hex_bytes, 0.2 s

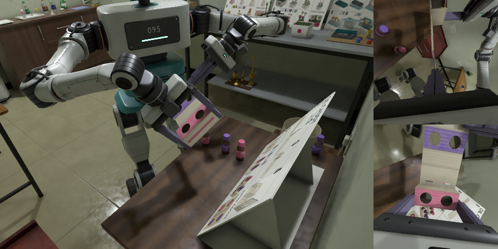R 21 402 546, 61 77 21, 72 -64 26, 111. L -11 371 753, -72 64 -26, -56 -76 -32, 1. Camera 582, -3 58 82, 100 5 0

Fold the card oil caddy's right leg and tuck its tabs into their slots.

81981680A8017B57F035D7EA8807FC802817623FFF
